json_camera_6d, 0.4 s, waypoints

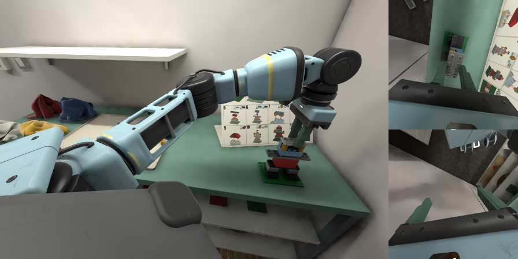R 271 243 -190, 0 84 55, -49 -47 73, 110. L 308 30 447, -1 83 55, 13 -55 83, 31. Base. Head 60 33. Camera 426, 0 -84 -55
{"right": {"position": [0.271, 0.243, -0.190], "rotation": [-0.870, 0.270, -0.413, -0.493, -0.474, 0.729], "gripper": 0.110}, "left": {"position": [0.308, 0.030, 0.447], "rotation": [-0.992, -0.076, 0.104, 0.128, -0.547, 0.827], "gripper": 0.031}, "base": [0.000, 0.000, 0.000], "head": [1.055, 0.578]}

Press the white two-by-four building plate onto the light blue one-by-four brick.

{"right": {"position": [0.272, 0.243, -0.190], "rotation": [-0.870, 0.269, -0.413, -0.493, -0.475, 0.729], "gripper": 0.110}, "left": {"position": [0.308, 0.038, 0.452], "rotation": [-0.992, -0.077, 0.104, 0.129, -0.545, 0.829], "gripper": 0.000}, "base": [0.000, 0.000, 0.000], "head": [1.055, 0.578]}
